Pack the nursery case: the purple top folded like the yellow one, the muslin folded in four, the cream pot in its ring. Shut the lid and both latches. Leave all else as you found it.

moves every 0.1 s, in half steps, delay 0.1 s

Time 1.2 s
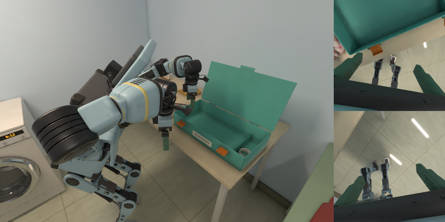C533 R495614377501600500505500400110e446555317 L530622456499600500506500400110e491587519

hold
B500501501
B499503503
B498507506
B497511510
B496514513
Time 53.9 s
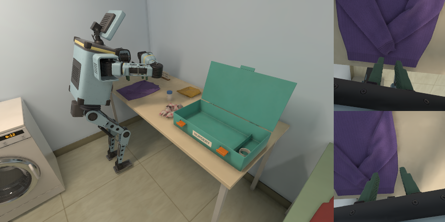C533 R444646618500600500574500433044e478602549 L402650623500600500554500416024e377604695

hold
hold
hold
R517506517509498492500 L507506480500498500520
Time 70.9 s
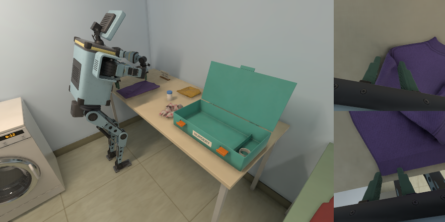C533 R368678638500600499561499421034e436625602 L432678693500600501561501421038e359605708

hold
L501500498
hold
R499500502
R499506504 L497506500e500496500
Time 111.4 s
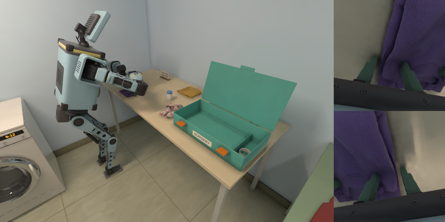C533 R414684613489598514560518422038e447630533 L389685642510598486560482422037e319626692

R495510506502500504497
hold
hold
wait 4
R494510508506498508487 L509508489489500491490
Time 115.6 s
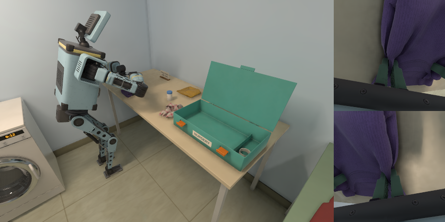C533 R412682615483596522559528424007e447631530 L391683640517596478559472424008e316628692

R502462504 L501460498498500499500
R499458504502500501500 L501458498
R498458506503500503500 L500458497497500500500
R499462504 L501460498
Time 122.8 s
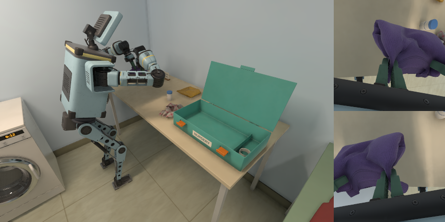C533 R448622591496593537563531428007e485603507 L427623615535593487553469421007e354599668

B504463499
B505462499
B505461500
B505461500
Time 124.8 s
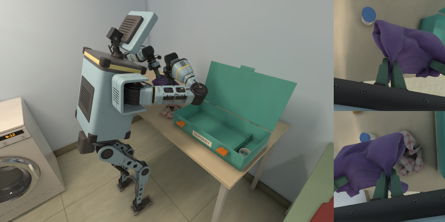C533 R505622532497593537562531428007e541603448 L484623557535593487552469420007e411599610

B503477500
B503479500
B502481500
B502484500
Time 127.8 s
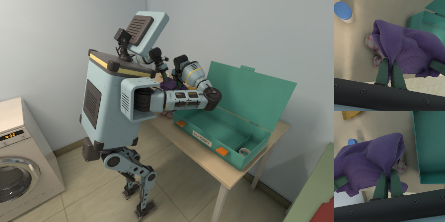C533 R517622519497593537562531428007e553603436 L496623544535593487552469420007e423599598

B501489501
B501485501
B501481501
B502477500
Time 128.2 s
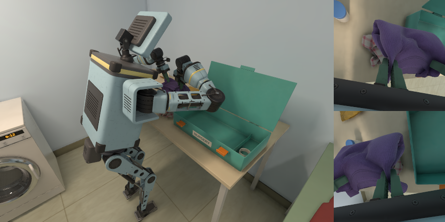C533 R522622513497593537562531428007e557603431 L501623538535593487552469420007e427599594

B502475501
B502472501
B503470501
B503468501
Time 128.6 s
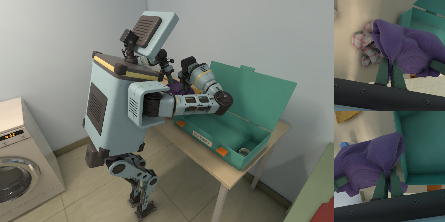C533 R531622504497593537562531428007e565603423 L509623529535593487552469421007e435599584

B503466501
B503464501
B503463501
B503462502
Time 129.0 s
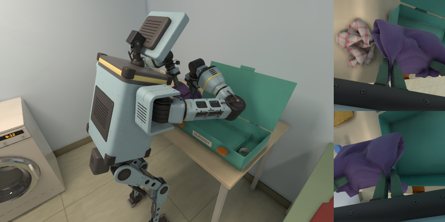C533 R540622494496593537563531428007e576603412 L519623519535593487553469421007e445599573

B503462502
B503462501
B503463501
B503464501
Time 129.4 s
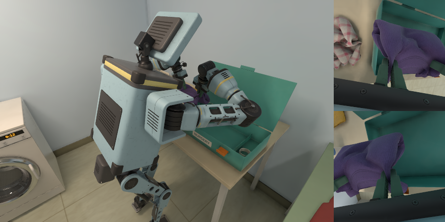C533 R553622480496593537563531429007e587603400 L531623505535593488553469421007e456599560

B503465501
B502466501
B502468501
B502470501
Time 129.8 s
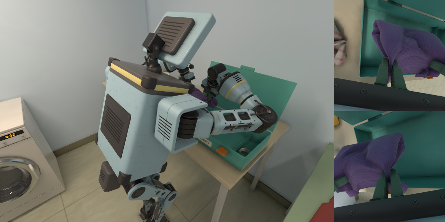C533 R562622470496593537563531429007e598603389 L541623494535593488553470421007e465599549

B502473501
B502476501
B502479501
B502482501
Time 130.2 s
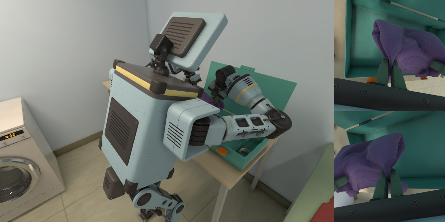C533 R569622462496593537563531429007e605603381 L548623487535593488554470421007e472599541

B501486501
B501489500
B501493500
hold
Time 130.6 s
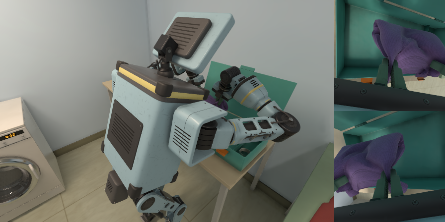C533 R572622460496593537563531429007e609603378 L550623484535593488554470421007e476599537

hold
B500499500
B500498500
B500497500
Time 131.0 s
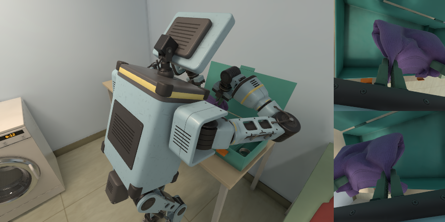C533 R572622459496593537563531429007e609603378 L551623484535593488554469421007e476599537

B500496500
B500495500
B501494500
B501493500
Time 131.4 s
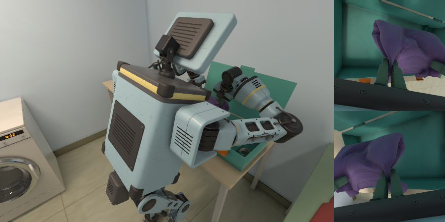C533 R574622458496593537563531429007e610603376 L552623482535593488554469421007e477599536

B500493501
B500492501
B501492500
B501491500
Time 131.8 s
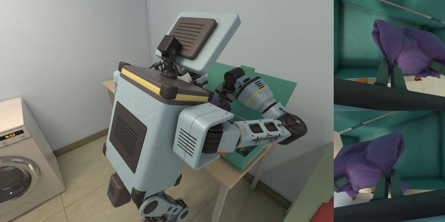C533 R576622455496593537564531429007e613603374 L554623480535593488554469421007e479599533

B501491500
B501490500
B501490500
B501490501
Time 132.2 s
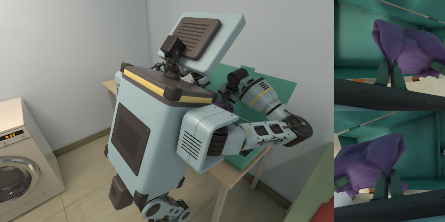C533 R579622452496593537564531429007e616603371 L557623477535593488554469421007e482599530

B501490501
B500489500
B500489500
B501489501
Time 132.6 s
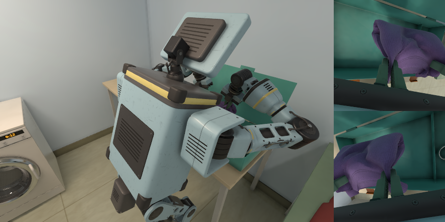C533 R582622449496593537564531429007e619603367 L560623474535593488554469422007e485599526

B501490501
B501490500
B501490500
B501491500
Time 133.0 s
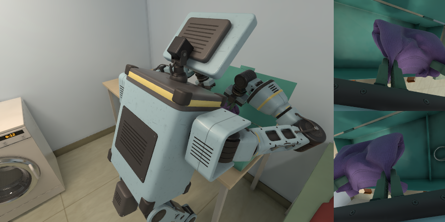C533 R585622446496593537564531429007e622603364 L563623471535593488554469422007e488599523

B501491500
B501492500
B500492501
B500493501
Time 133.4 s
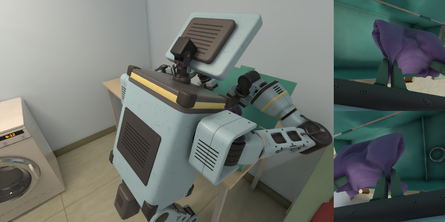C533 R588622443496593537564531429007e625603362 L566623468535593488554469422007e491599520

B500494500
B501494500
B501495500
B500496500
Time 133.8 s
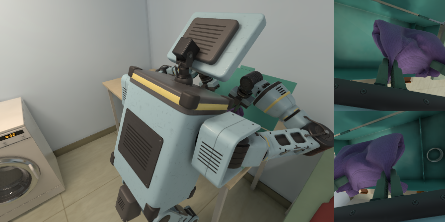C533 R589622442496593537564531430007e626603360 L567623466535593488554469422007e492599519

B500497500
B500498500
hold
hold
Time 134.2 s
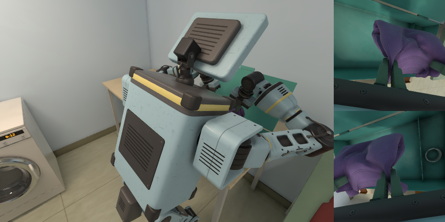C533 R590622441496593537564531430007e627603359 L568623465535593488554469422007e493599518

hold
hold
hold
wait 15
R507518501497500503500 L509518502497500503500
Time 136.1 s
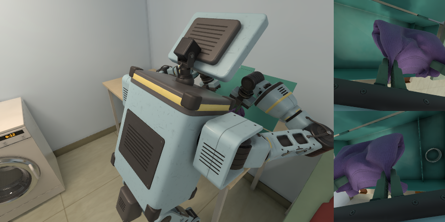C533 R590622441496593537564531430007e627603359 L568623465535593488554469422007e493599518

R515538504496500505500 L515536504496500505500
R519546505495500506500 L519544505495500506500
R519542505495500506500 L519544505495500506500
R517542504496500505500 L517544504496502505500
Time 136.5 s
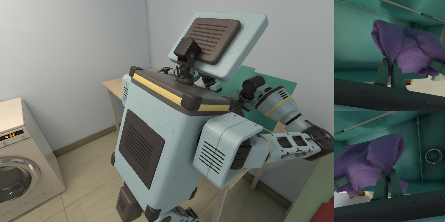C533 R593630442492594534563531429007e626608357 L571631466531594485555469423007e495604517

R517542504496502505500 L517542504496502505500
R519544503493502505500 L517542504495500506500
R519542503493500505500 L519542505496500507500
R517542504496500505500 L519542505498500506500
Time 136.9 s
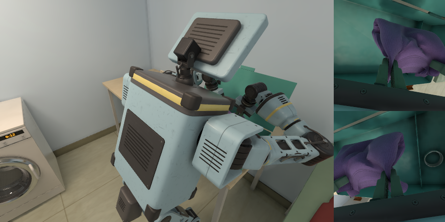C533 R597640443488595530561530427007e626612356 L575640467527595482556469423007e497608515

R517542504496500505500 L517542504496500505500
R517544504496500505500 L516542506495500506500
R515542504495500506500 L515542504495500506500
R504544498492500509500 L504544498494500508500
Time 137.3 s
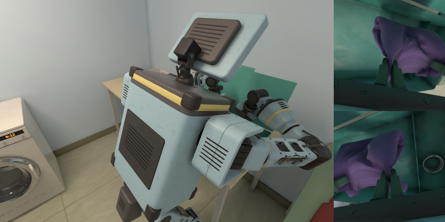C533 R601649444485595527560531426007e624617356 L579650468522595478557469424007e499613513

R494544492491500511500 L494544492491500511500e501516496
R486544488491502511500e494516498 L488544490490500512500
R483542489491500511500e494514498 L485544490490500512500
R480542483491500511500 L479542485491500511500
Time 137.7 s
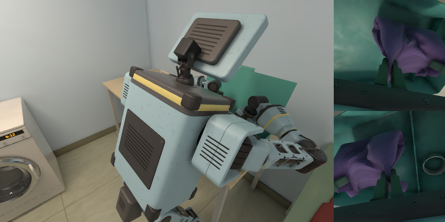C533 R599659442477595521557530424007e623620355 L578660466514595472560469426007e499617511

R474542478492500509500 L473542480492500509500
R471540476494500508500 L468542476494500508500
R471538476494500508500 L471538479495500509500
R482524485495500506500 L483522486
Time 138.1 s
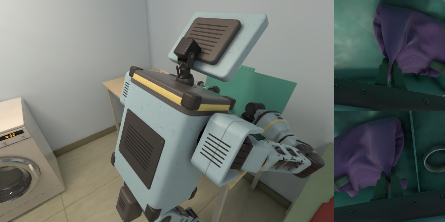C533 R593668438470594515555530422007e621626353 L571669462508594467562469428007e497622511

L494508495499500502500
hold
hold
hold
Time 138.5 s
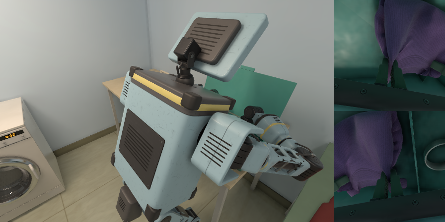C533 R592670436468594514554530422007e621626353 L570671461506594466562470428007e496623510

hold
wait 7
R502514501507502498500 L502512501499500494500
R503528503511502496500 L505526504501500490500
R503534503512500495500 L505534504502498488500
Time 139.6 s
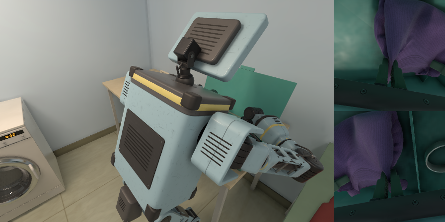C533 R592673437470594518554533422007e621628351 L571674461510593466561467428007e495624510

R505532504514500493500 L503532503503498487500
R505532504514500493500 L503532503503500487500
R503530503512502495500 L503530503503500487500
R502518501 L503518503
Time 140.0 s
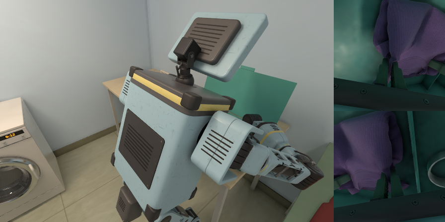C533 R593680437474593527556537426007e619632346 L571681462519593468558463428007e491628510

L502506501500500497500
hold
R502502501500500500500
hold
R501502498
R503502497500500500513 L499502502500500500512
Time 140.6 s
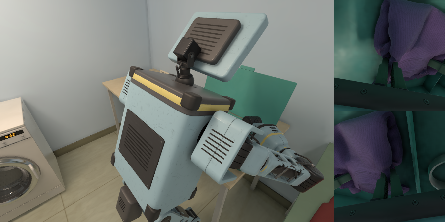C533 R593681438474592528556538426007e619632346 L571681462520593468558462428007e490629510

R508502494 L495500506
R509500492 L492500509501498498500
R505498494498498499500
hold
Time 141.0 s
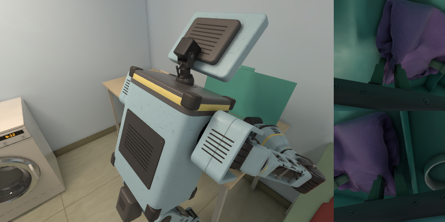C533 R594681436474592528556538426020e619632344 L570681463521593469558462428020e488628511

hold
hold
hold
R509490489499502502500 L493490512
R517480480 L485480521500502503500
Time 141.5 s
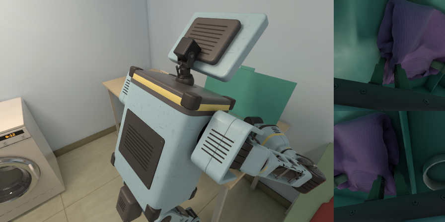C533 R595680435474593527556537426020e620631343 L570681464521593469558462428020e487628511

R516472477498502499500 L482472522
R512470479497500497500 L483470517503500503500
R511468483497500497500 L487468515503500503500
R510466485495500496500e512474495 L486466514505500504500e495474512
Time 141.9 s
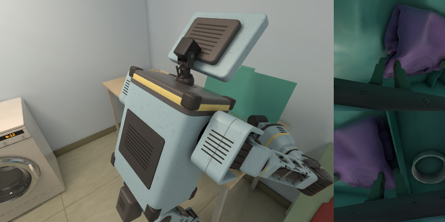C533 R598674431476593526556536425020e621628340 L566675468519593470558464427019e485624514

R507460485492500494500 L488462508509500505500e503470513
R500456487491500492500 L487456503511500506500
R496456489489498491500 L487454500511500506500
R496452489491498490500 L490452499512500507500
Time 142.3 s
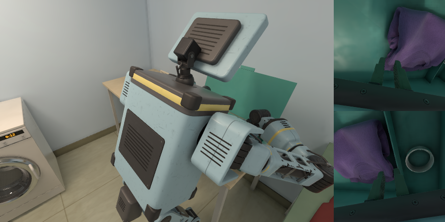C533 R599665428480596521557529423020e624622342 L564666469516596476559471425019e486618516

R498452490491500490500 L490452499511502509500
R498454490489500491500 L488452498511502509500
R498454490489500491500 L487454500512500507500
R499452489491500490500 L489454501512500507500
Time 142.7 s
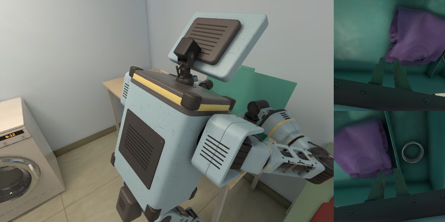C533 R598655426487598514559519422020e626616346 L561655469510598484560481422019e490612516

R499452489491500490500 L489452501512500507500
R496456489491498492500 L490456499511500506500
R498474493494498495500 L493474499507500504500
L497492500
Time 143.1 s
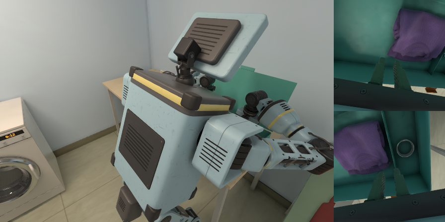C533 R597645423494600507561509421020e627611350 L559646469506600493561491421019e494607516

hold
hold
hold
hold
R489526504496500502486 L499528489499500504487
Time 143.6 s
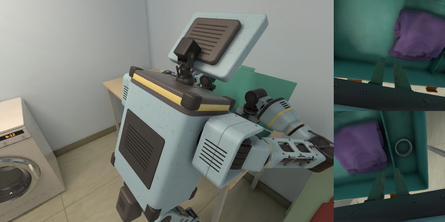C533 R597645423495600507561509421020e627611350 L559645469505600493561491421019e494606516

R476554506493500502500 L498558477499500507500
R474566507492500501500e490526518 L499570473501500508500e517528488
R474564507492500501500 L499568473501500508500
R474564507492500504500 L496568473501502508500
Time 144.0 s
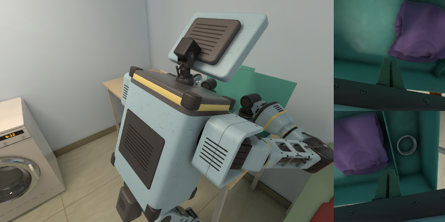C533 R593656425494600501561505421002e625616354 L558657465500600493561495421003e498613514

R474566507492500504500 L496568473501500508500
R474564507492500501500 L498566475499500510500
R475558505493500502500 L498562477499500507500
R486536504 L499538486500500503500
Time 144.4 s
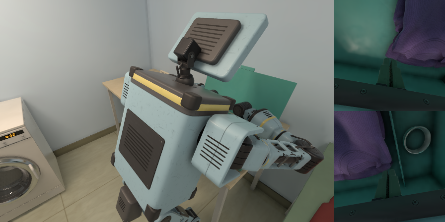C533 R587670426492600495561501421002e621624358 L558672459493599493561499421003e501620509

hold
hold
L500500500
R500502500498498499500 L500502500
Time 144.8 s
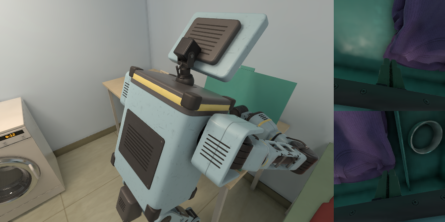C533 R586673427491599494561501421002e621624359 L557675458492599494561500421003e502621509

R501512498 L500510500
R501520498 L500518500
R500524497 L501522498
R500524500 L501520498
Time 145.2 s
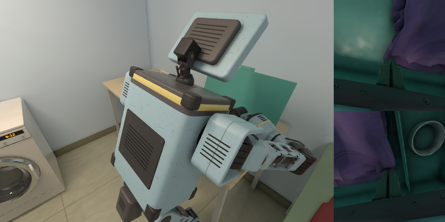C533 R586678426492599493561500421002e620626359 L558679458492599493561500421003e501623508

R500526500 L501520498
R500524500 L501520498
R501514498 L500514500
hold
